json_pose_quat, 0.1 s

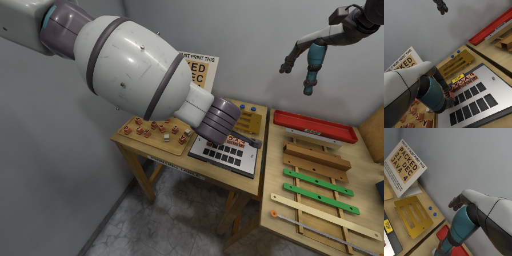R 685 -369 257, 0 0 -100, 100 0 0, 119, tips 21 -14 152, 30 130 154, 6 130 155. L 596 -117 77, 14 5 -99, -92 38 -11, 5, tips 22 -40 153, 24 -75 155, 9 -56 79. Base. Head -3 46. Camera 242 -5 494, 70 -3 -72, -5 -100 0
{"right": {"position": [0.685, -0.369, 0.257], "rotation": [0.000, 0.707, 0.707, 0.000], "gripper": 0.119, "thumb": [0.021, -0.014, 0.152], "index": [0.030, 0.130, 0.154], "middle": [0.006, 0.130, 0.155]}, "left": {"position": [0.596, -0.117, 0.077], "rotation": [0.071, -0.558, 0.827, -0.019], "gripper": 0.005, "thumb": [0.022, -0.040, 0.153], "index": [0.024, -0.075, 0.155], "middle": [0.009, -0.056, 0.079]}, "base": [0.000, 0.000, 0.000], "head": [-0.050, 0.800]}

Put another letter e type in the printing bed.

{"right": {"thumb": [0.021, -0.013, 0.152]}, "left": {"position": [0.596, -0.116, 0.071], "rotation": [0.074, -0.560, 0.825, -0.017], "gripper": 0.000, "thumb": [0.023, -0.052, 0.150], "index": [0.026, -0.062, 0.151]}}
